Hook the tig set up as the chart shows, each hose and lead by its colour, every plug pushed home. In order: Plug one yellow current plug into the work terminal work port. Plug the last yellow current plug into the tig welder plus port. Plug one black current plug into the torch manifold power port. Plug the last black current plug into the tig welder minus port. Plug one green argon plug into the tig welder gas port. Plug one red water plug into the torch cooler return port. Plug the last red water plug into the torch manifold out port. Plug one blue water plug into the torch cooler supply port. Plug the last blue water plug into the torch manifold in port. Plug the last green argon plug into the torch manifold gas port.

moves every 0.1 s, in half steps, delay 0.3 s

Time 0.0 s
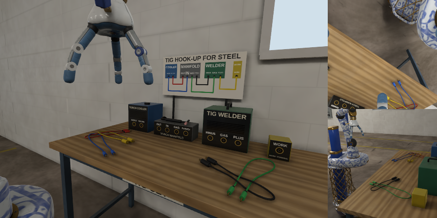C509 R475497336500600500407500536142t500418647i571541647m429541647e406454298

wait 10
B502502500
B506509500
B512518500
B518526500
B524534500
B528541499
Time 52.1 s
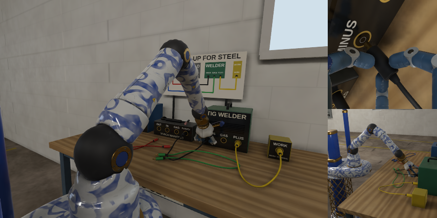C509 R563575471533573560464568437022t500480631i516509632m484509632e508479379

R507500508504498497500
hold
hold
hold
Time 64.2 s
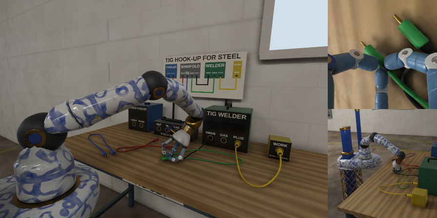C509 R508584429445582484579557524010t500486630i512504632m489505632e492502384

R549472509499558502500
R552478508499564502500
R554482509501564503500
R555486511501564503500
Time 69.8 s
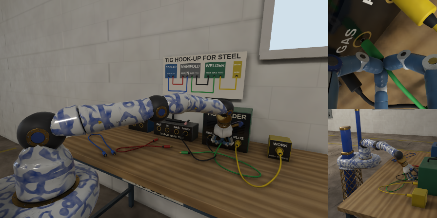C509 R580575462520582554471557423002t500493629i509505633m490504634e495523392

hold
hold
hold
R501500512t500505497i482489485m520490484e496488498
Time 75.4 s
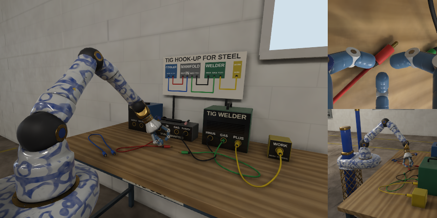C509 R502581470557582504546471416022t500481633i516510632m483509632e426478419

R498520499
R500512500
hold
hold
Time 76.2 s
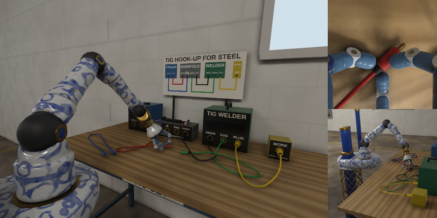C509 R503586469557582504546472416021t500482632i516510632m484510632e427481422

Rt500504500
Rt500504500m499500500
Rt500500499i497499499m501498498
Rt500501497i494497497m504496496
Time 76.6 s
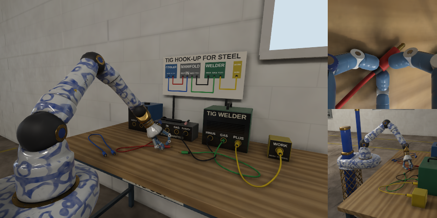C509 R503586469557582504546472416015t500487632i516509632m488508633e427481422

Rt500501498m504496497
hold
Ri496498500
hold
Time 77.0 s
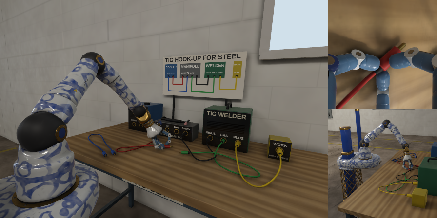C509 R503586469557582504546472416014t500487632i516509631m488508632e427482422

hold
R500494500e508494493
R499486502
R496472505i499499500m503498498
R488462510500498500500i501500501m502498499
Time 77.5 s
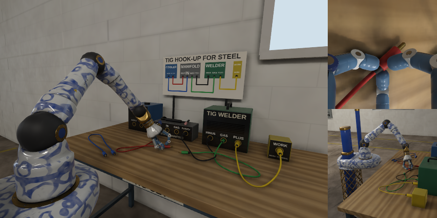C509 R503586469558582504546471416013t500487632i514508631m488507632e426482422

R474452521500492500500
R458448535501484498500
R439450552501470498500
R424458568500458496500
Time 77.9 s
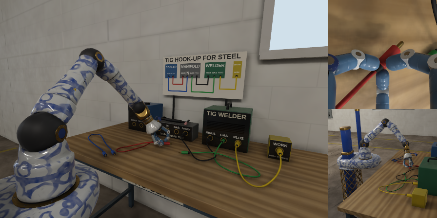C509 R502580471557582505547471417011t500487632i512507631m489507632e427478419

R416468575502454496500
R413478578502454496500t500503499
R415484578502456496500i499499500m503497498
R416492581502458496500i500499500
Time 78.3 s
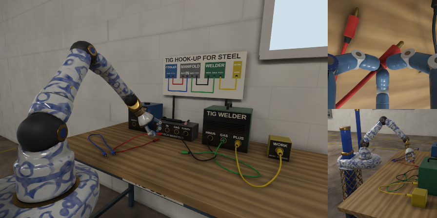C509 R488570483557580518565470430011t500487632i513507632m489507632e421473414

R417498587503456499500i499499499
R422504586503454499500e505514516
R427510589505452498500t500503498e514520522
R434516590505452498500m504496497
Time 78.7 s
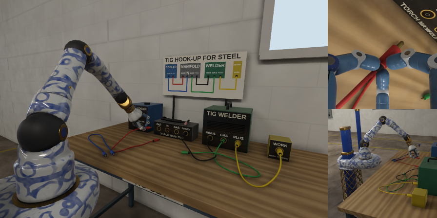C509 R469567500550579536583469453011t500488632i513507632m489507632e416472414

R450522584504460500500i499499500
R468528574504474500500
R488528556503486499500
R500524540i499500500
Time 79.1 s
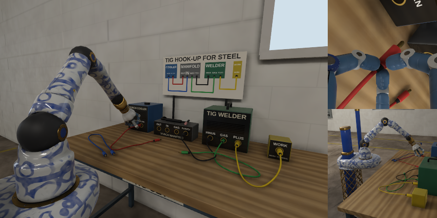C509 R453570519537577552593468483010t500488632i513506631m489507632e418477418

R507514521
Rm503496497
Ri501501501
hold
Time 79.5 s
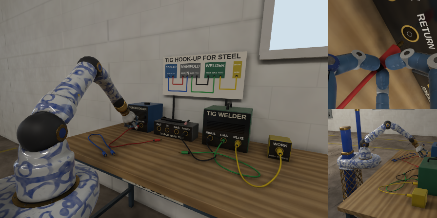C509 R451575530532576556594467491010t500488632i513506631m489507633e421485425

hold
R502498505
R505496509
R506498510
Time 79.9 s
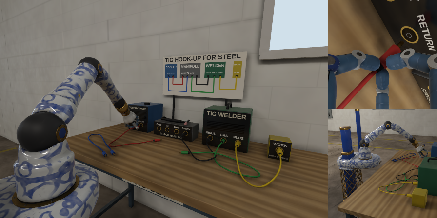C509 R451575530532576556594467491010t500488632i513507632m489507633e422486426

R505498509
R505498512
R507500512
R509500513
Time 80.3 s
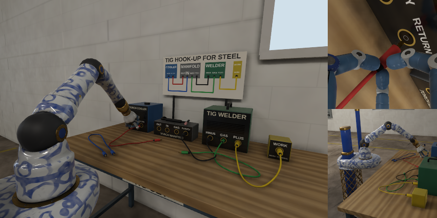C509 R452575532532576556594467490011t500488632i513507632m489507632e423487427

R507500512
R504498506502500501500
Rt500502498i498499498m503497498
Rt500503498i497499498
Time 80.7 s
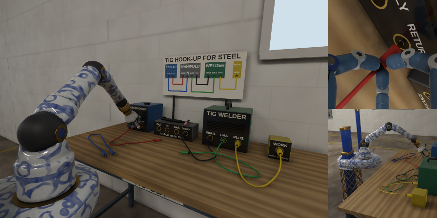C509 R453575535532576556594467490011t500488632i513507632m489506632e424489428

Rm504497497
R503500504t500505497i496498498m505496496
R504500506t500508495i493496496m509494493
R507500508t500510493i491495493m512492490
R509500513
